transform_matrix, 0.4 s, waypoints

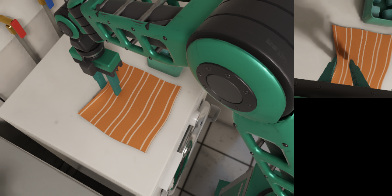R 840 -177 885, -10 0 -100, -100 2 10, 44. Camera 534 93 1527, 26 -40 -88, -88 -46 -5
matrix: -0.024 -0.995 -0.096 0.840 -1.000 0.024 0.001 -0.177 0.001 0.096 -0.995 0.885; gripper: 0.044

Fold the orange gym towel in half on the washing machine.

matrix: -0.024 -1.000 -0.002 0.846 -1.000 0.024 -0.005 -0.178 0.005 0.002 -1.000 0.872; gripper: 0.007
